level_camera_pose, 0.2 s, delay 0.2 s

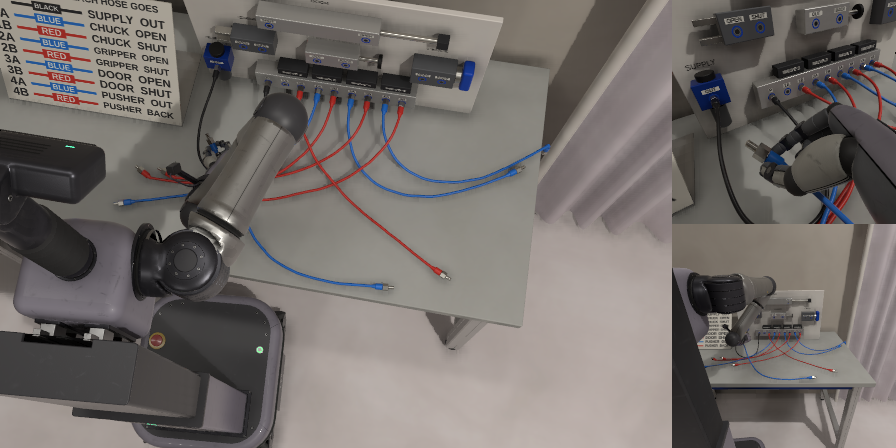R -283 1382 608, -43 57 70, 86 1 52, 3, tips 13 28 104, 13 50 105, 6 37 56, -9 35 50. Base. Camera 2281, -2 95 30, 100 2 0
R429846402457557570586501552003t500500500i500500500m500500500r500500500 B500500500

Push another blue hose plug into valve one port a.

R447847415482564575597501522000t500503499i500497499m500500499r500500499
